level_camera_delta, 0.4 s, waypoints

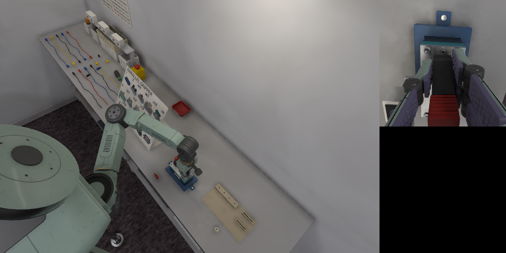R 14 993 447, 0 100 0, -72 0 -70, 21. Base. Camera 1094, 2 81 59, 100 -3 0

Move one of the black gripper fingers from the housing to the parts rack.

R500495500500507500479
